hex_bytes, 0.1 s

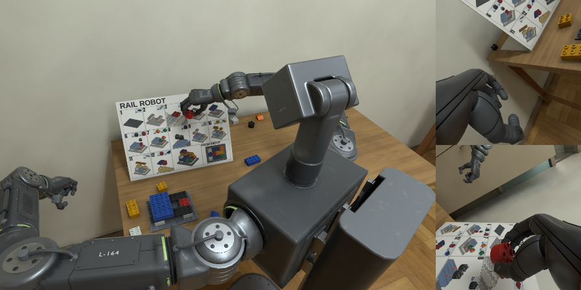R -77 536 811, -45 86 25, -89 -39 -25, 25, tips 12 20 104, 20 58 105, 6 57 105, -9 35 47, -18 35 42. L -431 690 530, 0 100 0, -15 0 -99, 16, tips 14 -20 91, 14 -59 92, 5 -37 63, -8 -34 55, -18 -33 50. Base. Camera 789, 3 64 76, 100 -4 0

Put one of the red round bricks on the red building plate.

9358098898678127DBE16800800800800800800800800800800800800800800800800800800800800800CE3800800800800800800800800800800800800800800800800800800
